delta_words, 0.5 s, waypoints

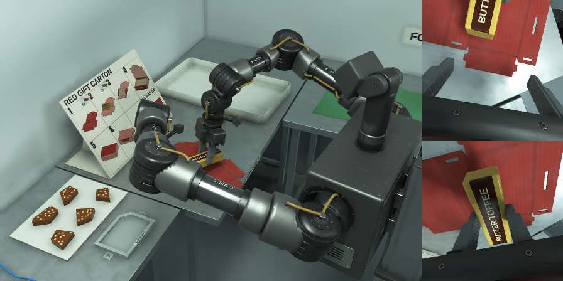R -24 952 1204, -18 98 -11, 52 0 -85, 38. L -108 952 1120, 35 91 21, 52 0 -85, 110. Base. Camera 1023, 0 59 81, 100 1 0

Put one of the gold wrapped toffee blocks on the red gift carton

R left 1 down 43 tipaway 0 close 10 L right 0 B500500500
